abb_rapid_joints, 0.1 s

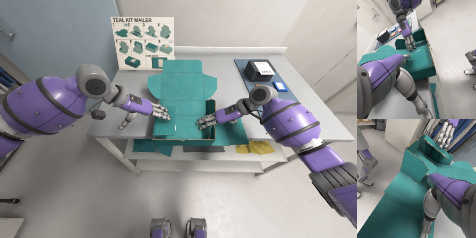R joints 50 38 -28 91 74 -83 -64, 458 -194 817, 0 -7 -100, 7 99 -7, 96, tips -20 -22 109, 26 142 99, 1 155 100, -17 144 99. L joints 68 52 -52 116 76 -73 -20, 421 134 912, -4 13 -99, -30 94 14, 96, tips 18 31 114, 27 -144 96, 4 -147 109, -18 -145 97. Torso joints 451. Base. Head 0 54. Camera 149 0 1326, 58 0 -81, 0 -100 0
T_ROB_R: MoveAbsJ [49.5,38.4,-27.9,91.1,73.8,-82.7,-63.6], vmax, fine, tool0;
T_ROB_R: g_MoveTo 96.0;
T_ROB_R: Set_thumb [-20.4,-21.7,108.8];
T_ROB_R: Set_index [26.3,141.7,99.3];
T_ROB_R: Set_middle [0.6,155.0,99.9];
T_ROB_R: Set_ring [-17.2,144.3,98.7];
T_ROB_L: MoveAbsJ [68.3,51.6,-52.2,116.0,75.6,-73.3,-19.9], vmax, fine, tool0;
T_ROB_L: g_MoveTo 96.0;
T_ROB_L: Set_thumb [17.5,31.2,113.9];
T_ROB_L: Set_index [26.7,-144.3,96.2];
T_ROB_L: Set_middle [3.9,-147.2,108.9];
T_ROB_L: Set_ring [-17.9,-144.8,97.5];
Set_torso [450.8];
Set_base [0.0,0.0,0.0];
Set_head [0.0,54.5];

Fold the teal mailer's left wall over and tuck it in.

T_ROB_R: MoveAbsJ [50.1,38.1,-28.8,90.4,72.1,-83.0,-62.6], vmax, fine, tool0;
T_ROB_R: Set_thumb [-16.3,-25.4,109.3];
T_ROB_R: Set_index [28.3,135.7,104.3];
T_ROB_R: Set_middle [-5.4,140.0,113.9];
T_ROB_R: Set_ring [-18.2,147.3,94.7];
T_ROB_L: MoveAbsJ [71.1,48.0,-55.3,114.1,72.3,-78.9,-17.2], vmax, fine, tool0;
T_ROB_L: Set_index [26.6,-145.6,94.2];
T_ROB_L: Set_middle [2.9,-156.2,98.9];
Set_base [0.0,-0.2,0.0];
Set_head [0.2,54.4];
